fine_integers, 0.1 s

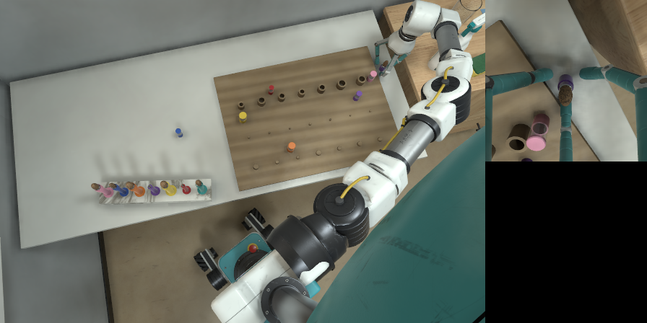R 306 -832 15, 0 0 -100, -100 -8 0, 39, tips 0 -26 199, 23 13 200, -23 13 199. Base. Camera 91 1 1212, 20 -16 -97, -62 -79 0
30551,-83208,1464,-23066,21288,28,3926,0,-2580,19930,2282,1308,19968,-2253,1294,19946,0,0,0

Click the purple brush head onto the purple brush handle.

30538,-83224,1495,-23064,21292,36,2165,0,-1480,19930,1282,708,19968,-1253,694,19946,3,-13,2
